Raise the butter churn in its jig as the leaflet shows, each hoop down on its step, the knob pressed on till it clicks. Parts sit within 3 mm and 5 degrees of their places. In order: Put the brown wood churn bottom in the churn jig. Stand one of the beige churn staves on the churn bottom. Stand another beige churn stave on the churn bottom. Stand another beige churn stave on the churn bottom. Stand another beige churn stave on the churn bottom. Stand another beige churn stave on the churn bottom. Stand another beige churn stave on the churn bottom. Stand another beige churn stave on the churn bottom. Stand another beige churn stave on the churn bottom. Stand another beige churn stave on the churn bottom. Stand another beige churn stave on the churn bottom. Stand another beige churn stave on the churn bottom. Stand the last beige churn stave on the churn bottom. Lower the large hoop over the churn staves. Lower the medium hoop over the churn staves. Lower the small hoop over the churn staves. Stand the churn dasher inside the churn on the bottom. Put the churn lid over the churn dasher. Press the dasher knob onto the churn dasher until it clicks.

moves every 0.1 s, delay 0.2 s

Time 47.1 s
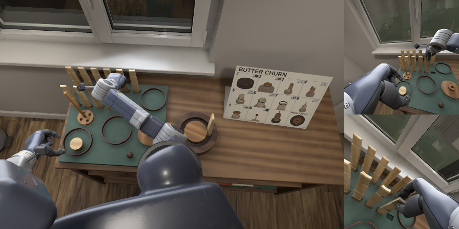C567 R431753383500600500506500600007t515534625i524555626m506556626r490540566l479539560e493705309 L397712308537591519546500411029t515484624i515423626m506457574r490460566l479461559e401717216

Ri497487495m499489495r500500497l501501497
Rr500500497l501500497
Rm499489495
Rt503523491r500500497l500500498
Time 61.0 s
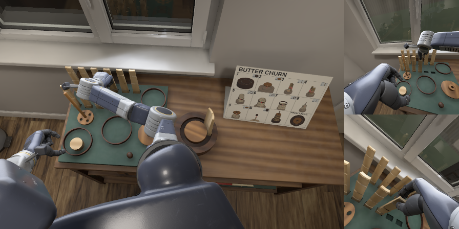C567 R417753384500600500506500600004t515537625i524557626m507557626r490540561l479540555e485695320 L397712308537591519546500411029t515484624i515423626m506457574r490460566l479461559e401716216

R500495499i497489496r500501497l500500498
R500488499
R500478499e503494507
R501471498r499501499l500501499
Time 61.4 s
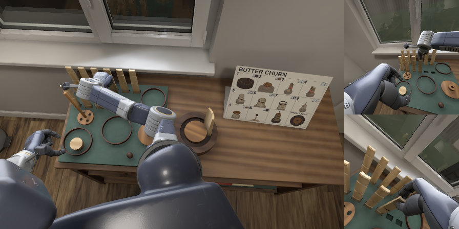C567 R417753384500600500506500600004t515537625i524557625m506556626r490540558l479540553e485695320 L397712308537591519546500411029t515484624i515423626m506457574r490460566l479461559e401716216

R504463497500498500500
R509456496500494500500
R521462495500486500500r500501499l500501499
R535478493499476500500e546506492
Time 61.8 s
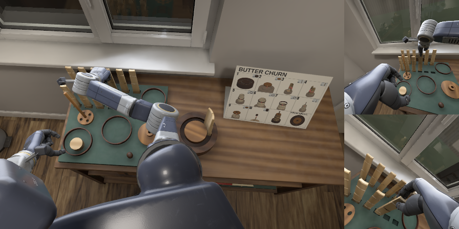C567 R417741384500600500505500600004t515537625i524557626m506556626r490542557l479541551e488693323 L397712308538591519546500411029t515484624i515423626m506457574r490460566l479461559e401716216

R544491491499469499500e555510483
R547497491500466500500e553510477
R546500491500466500500e548506475
R545500492500467500500e543500478
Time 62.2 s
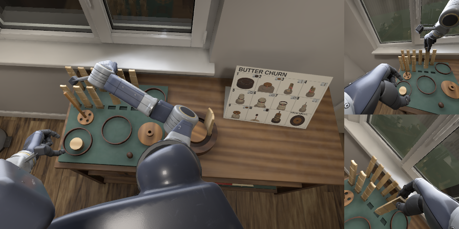C567 R433730381501600500467500594004t515537625i524557626m506556626r490542556l478542551e511697316 L397712308538591519546500411029t515484624i515423626m506457574r490460566l479461559e401717216

R545500492500467500500e539495482
R545500492499466500500
R546500492499466500500
R546501492499466500500
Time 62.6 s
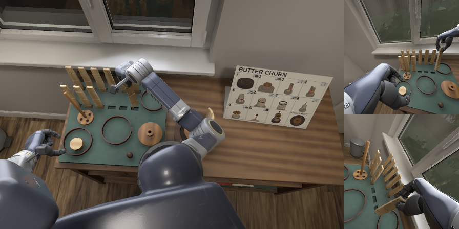C567 R450730378500600501430500571004t515537625i524557626m506556626r490542556l478542551e525697309 L397712308537591519546500411029t515484624i515423626m506457574r490460566l479461559e401717216

R546501492499466500500
R546501492499466500500
R546500492500467500500
R545499491499467500500m499486492r500501500
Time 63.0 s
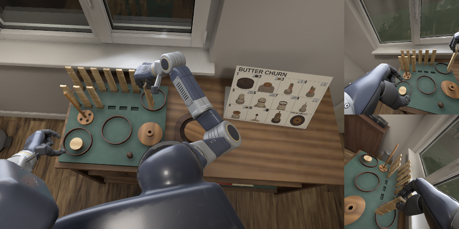C567 R470730375500600500404500528004t515537625i524557626m506556626r490542556l478542551e535692306 L397712308537591519546500411029t515484624i515423626m506457574r490460566l479461559e401717216

R545499491499466500500e508478515
R545499491499466499500e507476517
R546499491499466499500e504477517
R545499491499466499500e501478517
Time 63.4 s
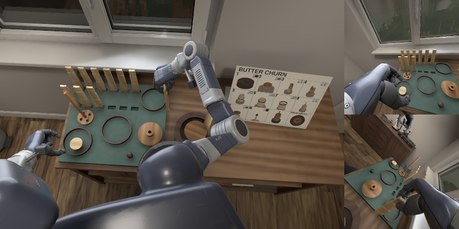C567 R490731371499600501402499478004t516537625i524557626m507556626r490543556l478542550e540685309 L397712308537591519546500411029t515484624i515423626m506457574r490460566l479461559e401717216

R545499492499466499500e500478516
R545499491499466499500e499480516
R544500489500468499500e504479510
R541501486500471499500e510475505
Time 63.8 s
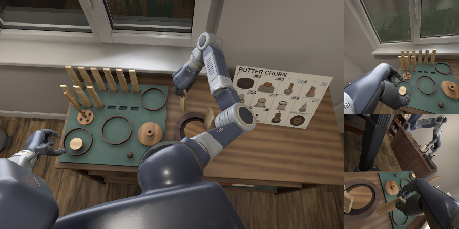C567 R512731368499600500430499429004t516537625i524557626m507556625r490543556l478542550e542674316 L397712308537591519546500411029t515484624i515423626m506457574r490460566l479461559e401716216

R534502482499479499500e514476498
R522503479499490499500e515485491
R510503482500497499500e512493489
R503501490
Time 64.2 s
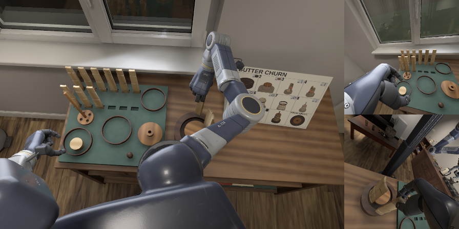C567 R527732363499600500458500409004t516537625i524557626m507556625r490543556l478542550e546666316 L397712308537591519546500411029t515484624i515423626m506457574r490460566l479461559e401716216

hold
hold
hold
hold
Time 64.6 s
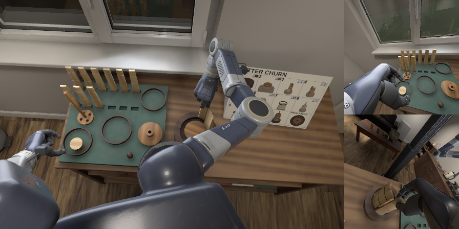C567 R530733358500600500461500408004t516537625i524557626m507556625r490543556l478542550e550665313 L397712308537591519546500411029t515484624i515423626m506457574r490460566l479461559e401716216

hold
hold
Rt501524490i498490496m498485492
hold
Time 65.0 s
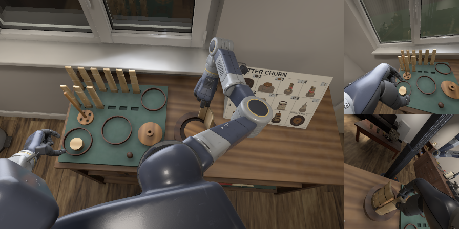C567 R530733358500600500461500408004t516537625i524557626m507556625r490543556l478542550e550665313 L397712308537591519546500411029t515484624i515423626m506457574r490460566l479461559e401716216

R498499498
hold
hold
hold
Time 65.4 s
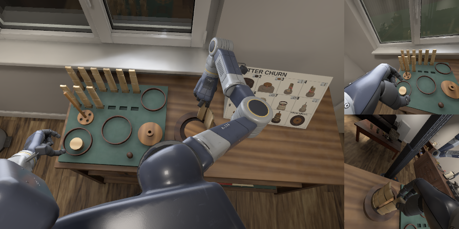C567 R530733358500600500461500408004t516536625i523558626m501554625r490543556l478542550e550665313 L397712308537591519546500411029t515484624i515423626m506457574r490460566l479461559e401716216

R499502497500496499500
R498506495500492497500
R497507495500492497500t500524490i499489496
R498507496
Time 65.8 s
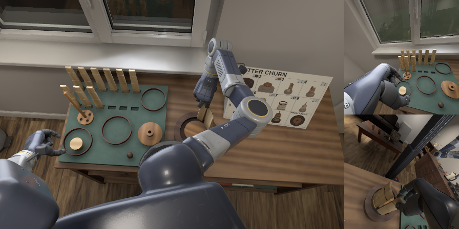C567 R530734357501600500464500407004t516536625i523558626m501554625r490543556l478542550e550665313 L397712308537591519546500411029t515484624i515423626m506457574r490460566l479461559e401716216

R499507496
R500507496499502500500t499525490i498489496m504487492
R502506497499504501500
R502505498500506501500
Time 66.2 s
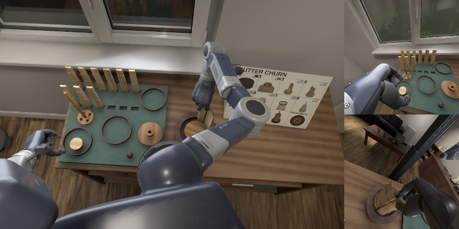C567 R529738356503600499468500405005t516536625i524557626m502554625r490543556l478542550e549667313 L397712308537591519546500411029t515484624i515423626m506457574r490460566l479461559e401716216

R503504498500507500500
R503504498500506499500
R501504499t498525490m501487493
R500505499
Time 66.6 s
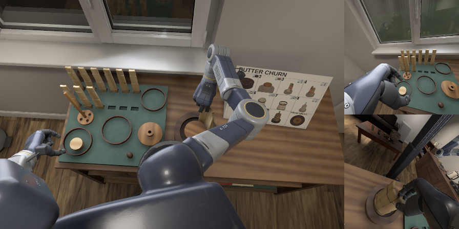C567 R530740356502600498461499408005t516536625i524557626m504554625r490543556l478542550e548668312 L397712308537591519546500411029t515484624i515423626m506457574r490460566l479461559e401716216

hold
hold
hold
Rt498519493i498492497m501489494
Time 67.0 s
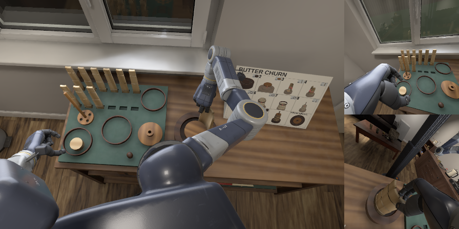C567 R531742356503600499459500409005t515536625i524557625m504555625r490543556l478542550e548669312 L397712308537591519546500411029t515484624i515423626m506457574r490460566l479461559e401716216

R500498498t499506498i499497499m501496498
Rt500499500i500501500m500501500
R499497498t500498500i500502500m499502500
R499488499t500497500i500504500m499503500
R498477499500501500500t500496500i500505500m499504500e506489499
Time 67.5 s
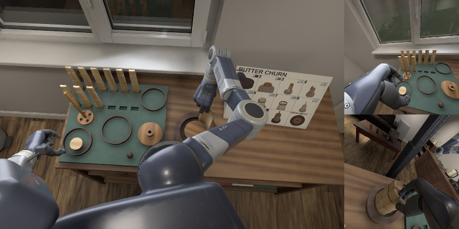C567 R531742356503600498459500409008t515534625i524558626m505556625r490543556l478542550e548669312 L397712308537591519546500411029t515484624i515423626m506457574r490460566l479461559e401716216

R491472500500506500500t500490499i500511500m500512500r500498503l500499503e506488499
R480472503500512500500m501511500r500497504e504488501
R464483507501522501500m502509500r500498506l501498506e501494503
R451494509501530501500t500498500l500499503e499504500
